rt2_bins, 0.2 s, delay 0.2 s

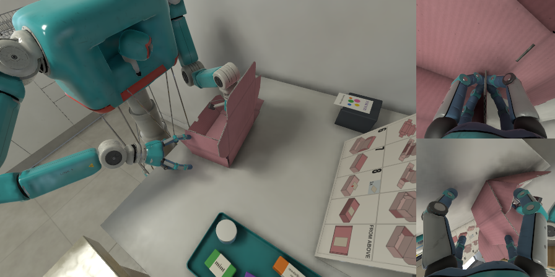R 370 -122 78, 43 73 -53, 19 50 84, 119, tips 0 -67 123, 67 0 123, 0 65 123, -67 0 123. L 433 153 23, 20 9 -98, -97 14 -18, 2, tips 0 8 120, 7 0 120, 0 -8 119, -9 0 120. Base. Camera 720 -349 605, -45 47 -76, 80 59 -11

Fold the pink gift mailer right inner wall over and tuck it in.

0 127 132 129 123 129 128 0 128 128 128 129 128 128 128 131 128 127 128 128 128 128 127 128 128 128 255 128 128 128 128 128 128 128 128 128 128 128 128 128 128 128
